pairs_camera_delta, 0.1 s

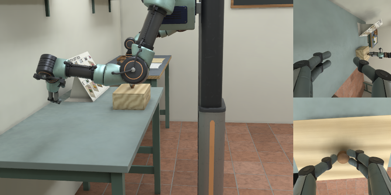R -88 -85 2163, 2 96 27, 14 -27 95, 22, tips 0 -19 144, 12 18 146, -12 22 146. L -364 -22 1535, -3 39 92, 27 -88 38, 50, tips 0 34 146, 12 -33 147, -12 -33 147. Base. Camera 563, -2 -97 -24

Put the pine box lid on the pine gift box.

R: position x=+0 y=-18 z=-7 grip=+1 thumb thumb_x=+0 thumb_y=+1 thumb_z=+0 index index_x=+0 index_y=+0 index_z=-1 middle middle_x=+0 middle_y=+0 middle_z=-1 | L: position x=+0 y=+0 z=+0 rotation rx=+0.1 ry=+0.0 rz=+0.0 grip=-1 thumb thumb_x=+0 thumb_y=+1 thumb_z=+0 index index_x=+0 index_y=+0 index_z=+0 middle middle_x=+0 middle_y=+0 middle_z=+0 | base forward=+0 left=+0 turn_left=+0.0
